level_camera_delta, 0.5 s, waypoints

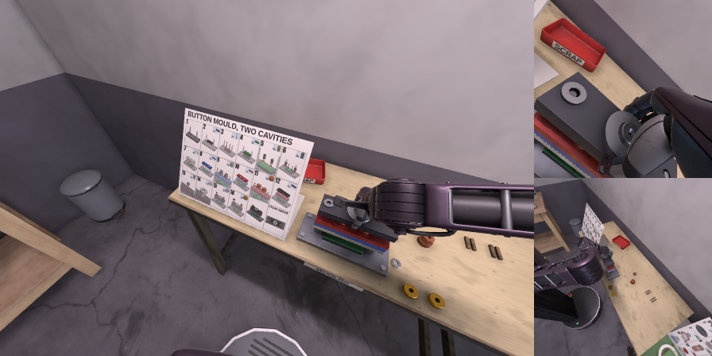R 219 411 266, -2 100 0, 40 1 92, 52, tips 13 10 105, 18 74 107, 4 74 105, -10 74 102, -23 73 92. Base. Camera 559, 0 72 69, 100 0 0

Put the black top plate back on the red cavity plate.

R501502499500500500485t501540487i500485499m500480496r500493500l500499500 B500500500
